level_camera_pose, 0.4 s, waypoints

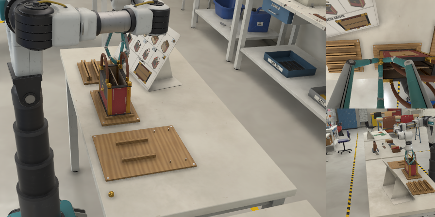R -137 749 1571, 0 100 0, -24 0 -97, 13, tips 0 -13 198, 12 7 198, -11 6 198. Base. Camera 909, 4 53 85, 100 -8 0
R466687643500600500476500403013t500500500i500500500m500500500 B500500500

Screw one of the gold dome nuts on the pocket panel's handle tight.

R466687643500600500477500403017t500497500i501501500m497501500
